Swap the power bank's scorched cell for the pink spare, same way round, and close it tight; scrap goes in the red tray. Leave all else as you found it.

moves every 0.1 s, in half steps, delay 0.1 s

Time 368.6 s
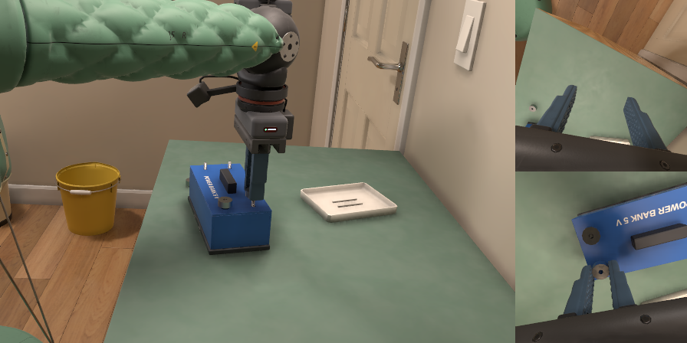C522 R504580434501600503474498597020e409517348 L503553537500600496596501529060e445518649

R497498503
R497500503
R496502501
R496504501e514510505
R498506501
R499508502
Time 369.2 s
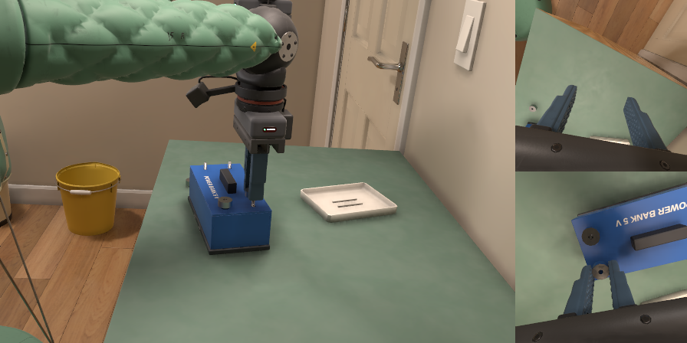C522 R504580434502600503474498597020e409517347 L503553537500600496596501529060e445518649

R499506502
hold
R496502501500500500504
hold
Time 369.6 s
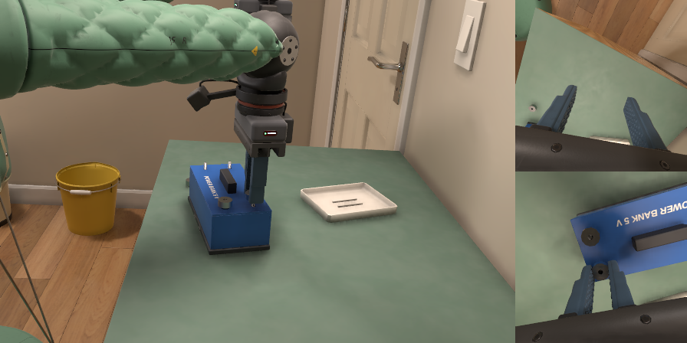C522 R505582434502600503474498597019e410518347 L503553537500600496596502529060e445518649

hold
hold
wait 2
R497494503500500500509
hold
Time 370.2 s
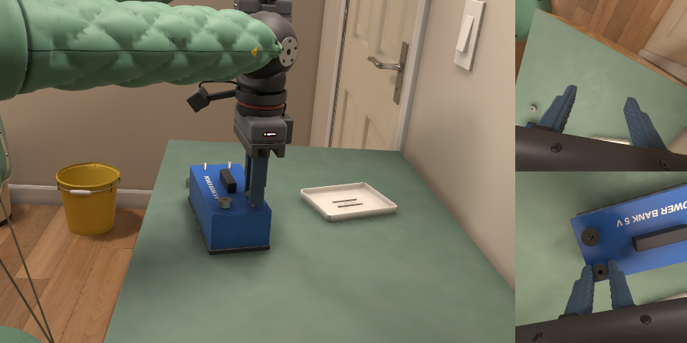C522 R504582434502600503474498597019e409518347 L503553537500600496596501529060e444518649

hold
R499496502
hold
R501498502
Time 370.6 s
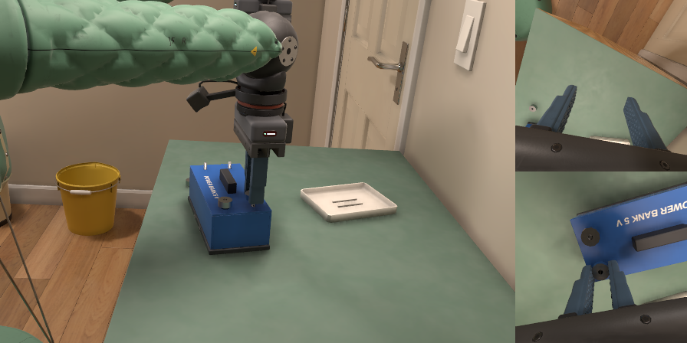C522 R505582435502600503474498597019e409518347 L503553537500600496596501529060e445518649

hold
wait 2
R499496502500500500515
R499496502500500500505
hold
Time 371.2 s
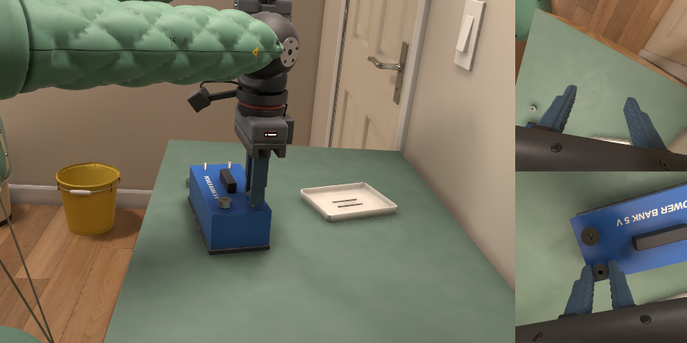C522 R505582435501600503474498597019e410518348 L503553537500600496596501529060e445518649

R498496501499500498497
hold
R496496501500500500500
R497496503500500500497
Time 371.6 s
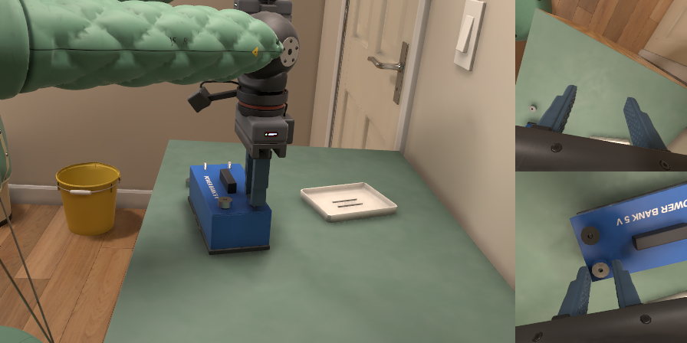C522 R505582434502600503474498597031e410518348 L503553537500600496596501529060e445518649

hold
hold
R498496501500500500497
hold
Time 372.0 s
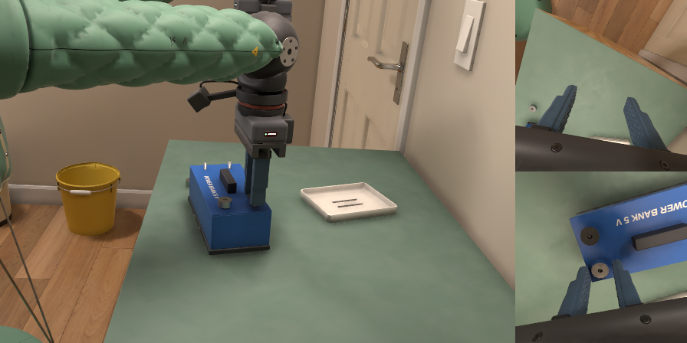C522 R505582435502600503474498597028e410518348 L503553537500600496596501529060e445518649

hold
hold
R497500503
R497502503
R496502501500500500503
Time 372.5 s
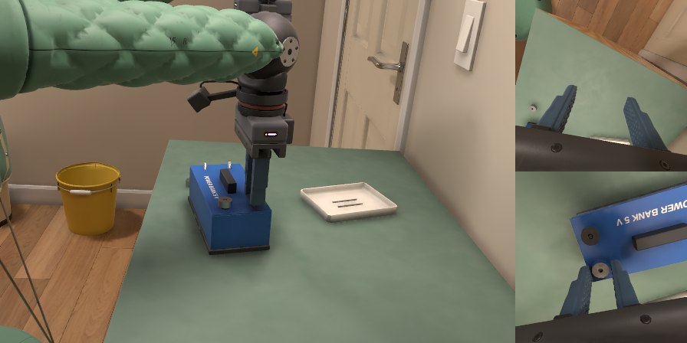C522 R505582435502600503474498597025e410518347 L503553537500600496596501529060e445518649

R498502501
R498500501500500500497
hold
hold
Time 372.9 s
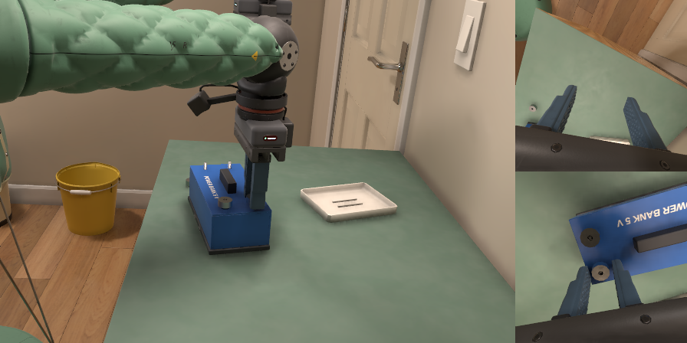C522 R505583434502600503474498597027e410518347 L503553537500600496596501529060e445518649

hold
hold
R496496501500500500494
hold
R499496502500500500494
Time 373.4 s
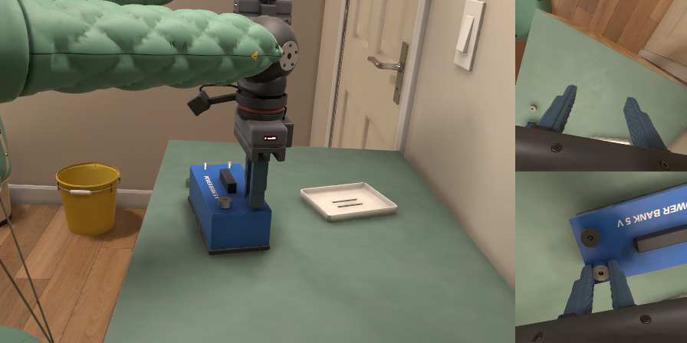C522 R505583434502600503474498597019e410518347 L503553537500600496596501529060e445518649

hold
R499496502500500500494
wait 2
R499498502
R499500502500512500500
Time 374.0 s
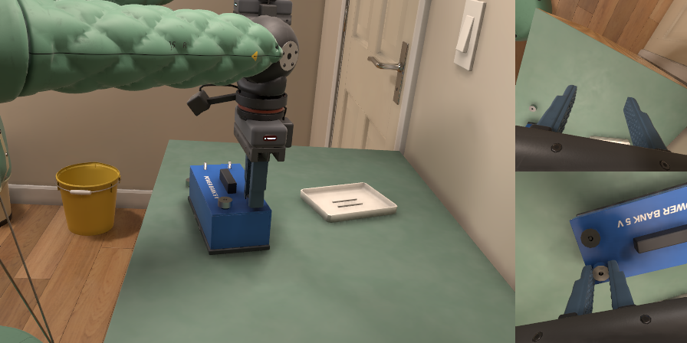C522 R504583434501600503474498597019e410518347 L503553537500600496596501529060e445518649

R499500502500534500500
R499500502500560500500
R499500502500584500500e511490509
R499500502500600500500e511488509
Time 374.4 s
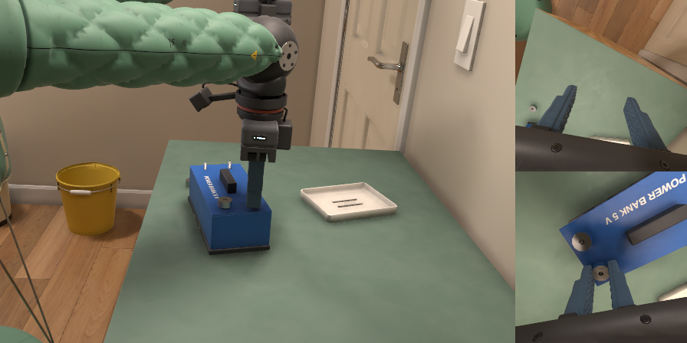C522 R505583434502600502516498599019e409516348 L503553537500600496596501529060e445518649

R499500502498604501500e511484511
R499500502498606501500e510482514
R499500502500604500500e508482514
R499500502500606500500e508480514
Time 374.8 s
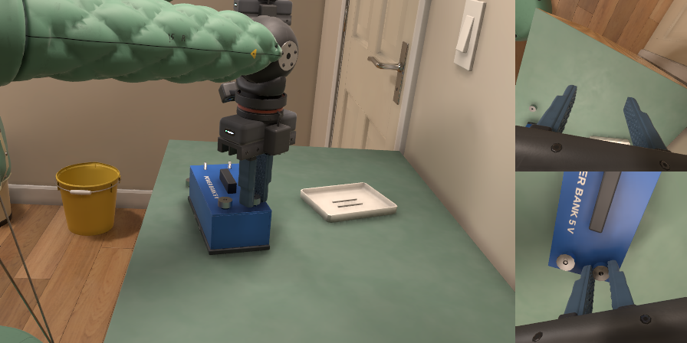C522 R505583432503600500574498567019e409514349 L503553537500600496596501529060e445518649

R501500502500606500500e510478514
R501500502500608500500e511476516
R499500502500606500500e509476518
R499500502500604500500e509476518
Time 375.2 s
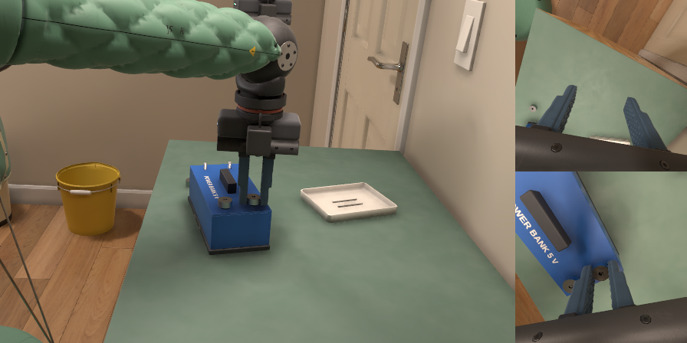C522 R504583430501600498599498484019e408508351 L503553537500600496596501529060e445518649

R499500502500604500500e510474520
R501500502500606500500e512472522
R501500502498608501500e512472522
R501500502498606501500
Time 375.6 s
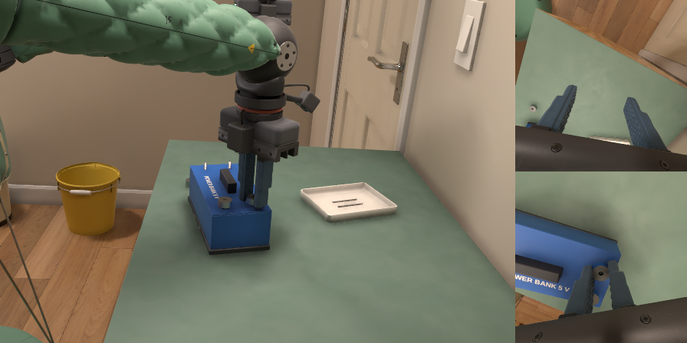C522 R502583430499600497560498420019e407502354 L503553537500600496596501529060e445518649

R499500502499608498500
R501500502499608498500
R501500502500608500500
R501500502500606500500
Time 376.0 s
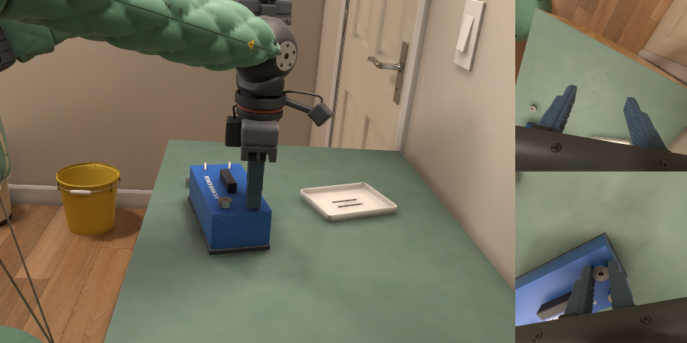C522 R501583431497600498495498400019e406496357 L503553537500600496596501529060e445518649

R499500502499606498500
R499500502499608498500
R499500502500604500500
R499502502500606500500
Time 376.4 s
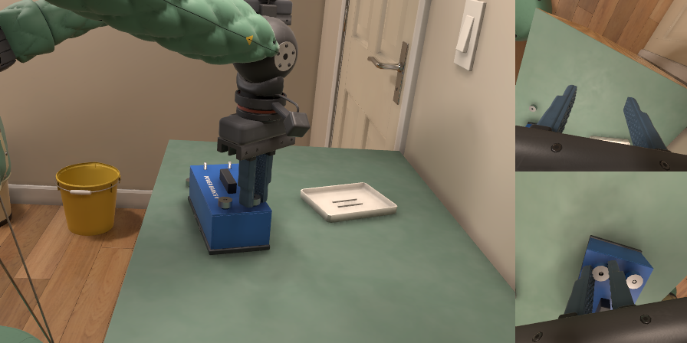C522 R501583433497600501426498433019e405487363 L503553537500600496596501529060e445518649

R499502502498606501500
R499502502498606501500
R499502502500608500500
R499502502500596500500e515472539
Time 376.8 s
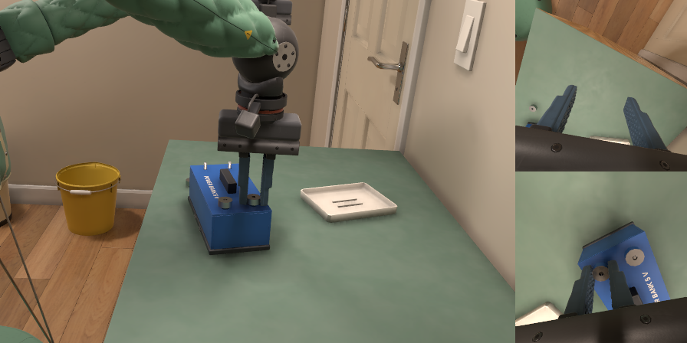C522 R502583435498600503400498505019e405476372 L503553537500600496596501529060e445518649

R499500502498572501500e516506506
R499500502500548500500e518522489
Re516518491
R499500502
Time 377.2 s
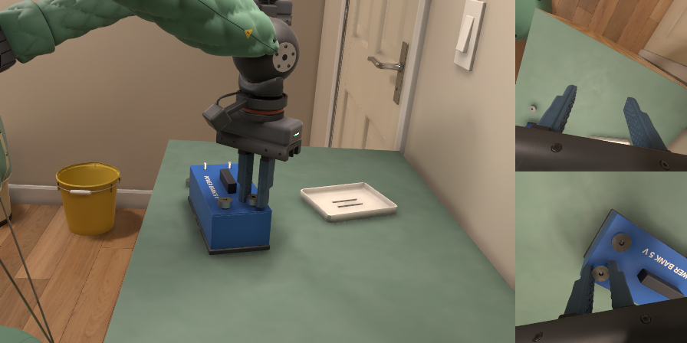C522 R503583435499600503413497550019e404474375 L503553537500600496596501529060e445518649

hold
hold
R499500502499502498514
R499500502499502498510
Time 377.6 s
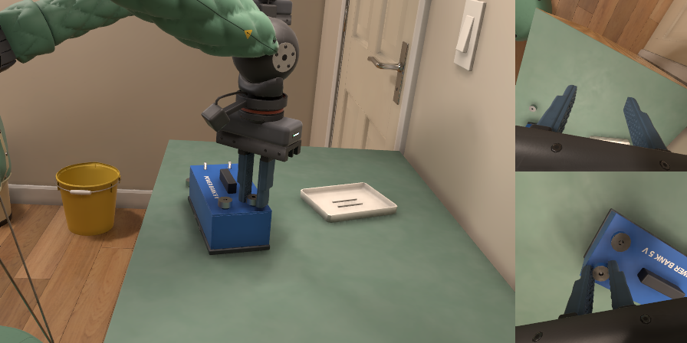C522 R503583435499600503414498550019e404474374 L503553537500600496596501529060e445518649

R499498502500500500500
hold
R496496501
hold
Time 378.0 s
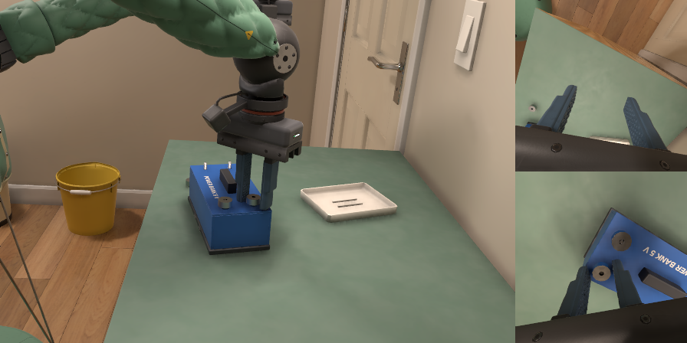C522 R503584435499600503414498550029e404474374 L503553537500600496596501529060e445518649

R497494503500488500500
R497496503500468500500
R498498501500440500500
R498498501500416500500
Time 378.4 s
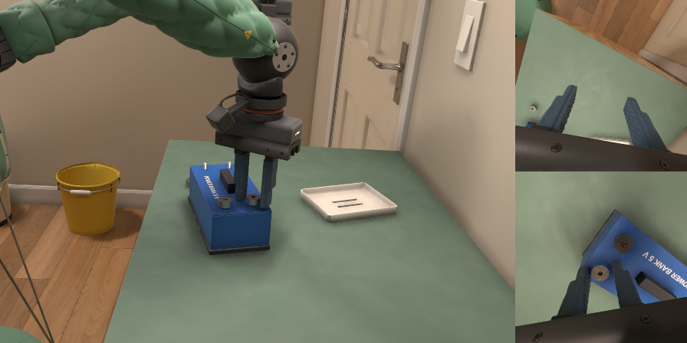C522 R502584435498600503406498535029e404475372 L503553537500600496596501529060e445517649

R498496501499400498500
R498496501499394498500
R499496502500394500500
R497496503500396500500
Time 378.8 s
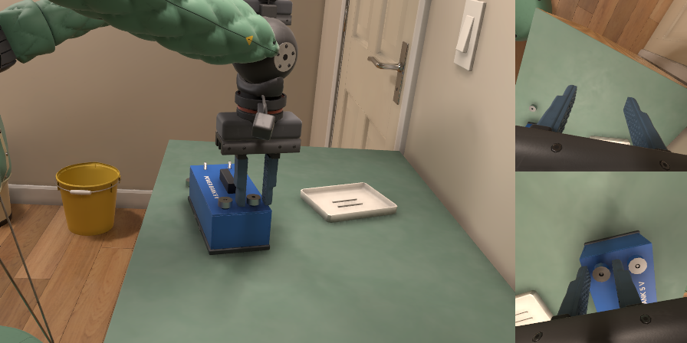C522 R501583434498600501407498462029e405486364 L503553537500600496596501529060e445517649

R497496503500394500500
R498496501500394500500
R498498501500396500500
R499496502500396500500
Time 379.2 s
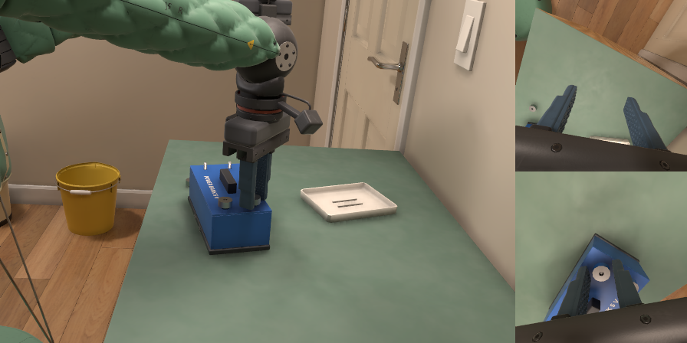C522 R501583432497600499462498408029e406495357 L503553537500600496596501529060e445518649

R497496503500394500500
R498496501500396500500e520536488
R498498501500396500500e520536490
R499498502500394500500e519530495
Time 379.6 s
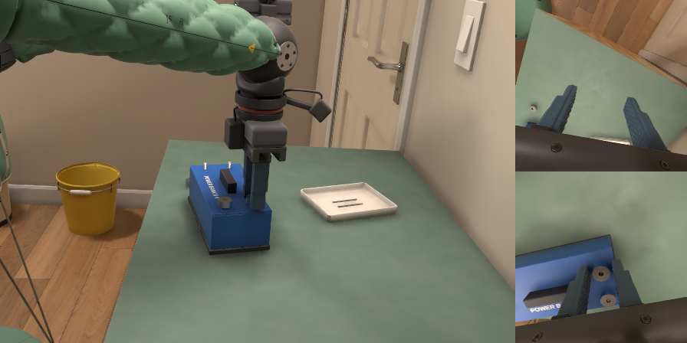C522 R502583431498600498540498408029e407503353 L503553537500600496596501529060e445517649

R497498503499396498500e517526495
R497496503499396498500e515526496
R496496501500396500500e516524498
R498498501500394500500e516524500
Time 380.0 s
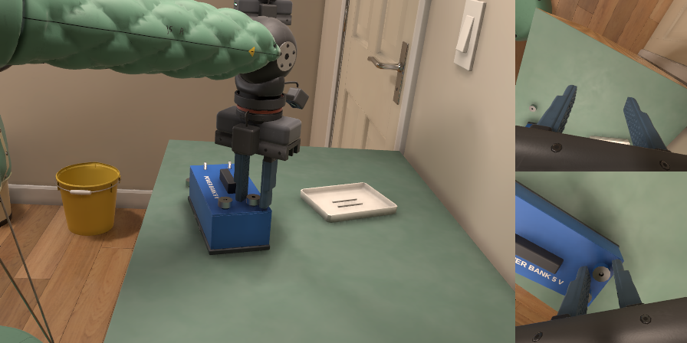C522 R504583431501600497593498463029e408509350 L503553537500600496596501529060e445517649

R499496502500394500500e516520500
R497496503500396500500e516520500
R498496501499396498500e516518500
R498496501499394498500e515518500
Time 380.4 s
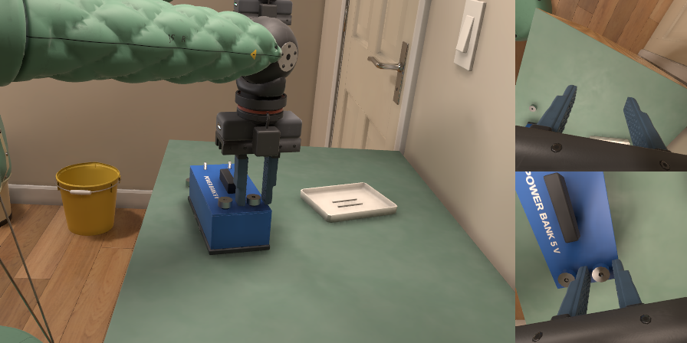C522 R505583432502600499591498541029e409514349 L503553537500600496596501529060e445518649

R496496501500394500500e515518502
R497496503500394500500e515518502
R499496502500398500500e515514502
R499498502500394500500e515514502
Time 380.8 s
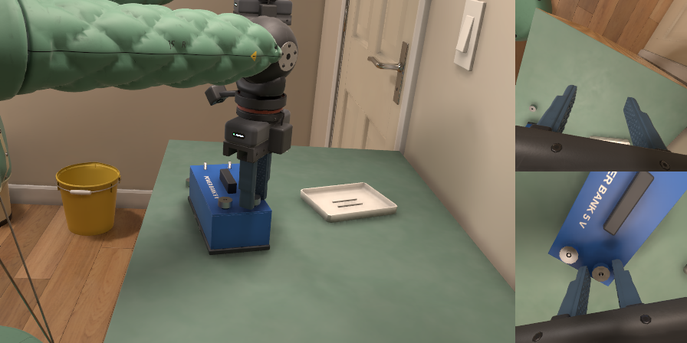C522 R505583434502600501527498596029e410518347 L503553537500600496596501529060e445518649

R498498501500404500500e515514502
R498498501500426500500
R496496501500454500500
R497496503499480498500
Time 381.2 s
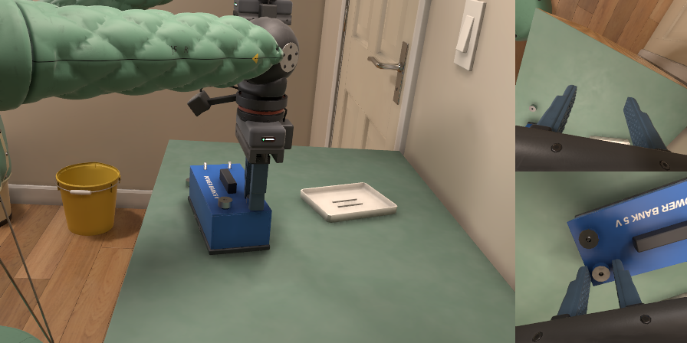C522 R505584434501600502474498597029e410520347 L503553537500600496596501529060e445517649

hold
R499496502500500500500
R498496501500500500494
hold
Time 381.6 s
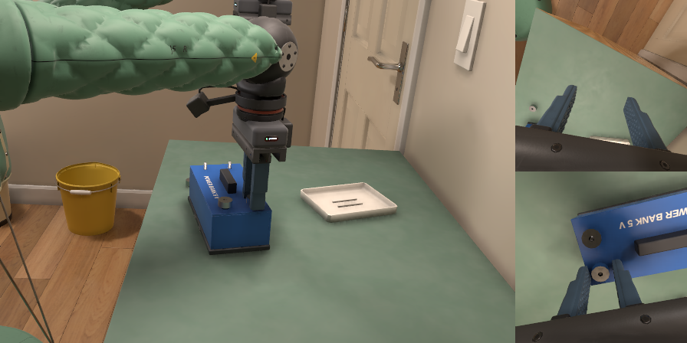C522 R504583435502600503470498595029e410520347 L503553537500600496596501529060e445517649

hold
R497496503500500500494
hold
R497496503500500500494
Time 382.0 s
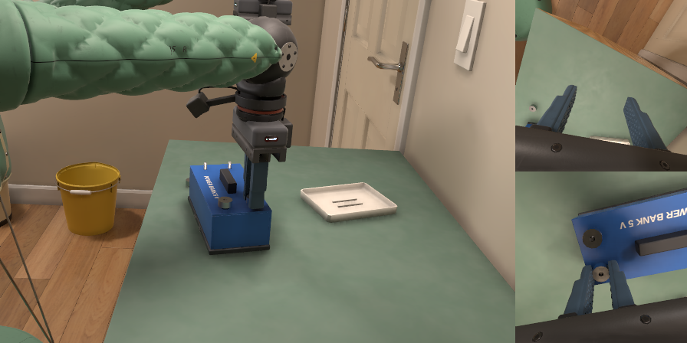C522 R504583434502600503470498595019e410520347 L503553537500600496596501529060e445517649

hold
hold
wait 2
R499496502500522500500
R499496502500548500500
